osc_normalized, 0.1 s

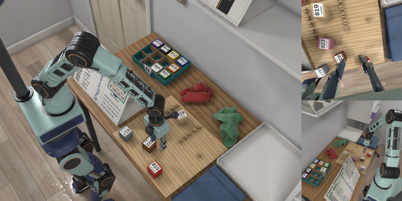R 311 -359 935, 0 0 -100, 9 -100 0, 52. Base. Camera -92 -991 2251, 31 51 -80, 83 -56 -4

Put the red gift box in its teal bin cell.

[-0.088, -0.090, -0.002, 0.000, 0.000, 0.000, 0.24, 0.000, 0.000, 0.000]
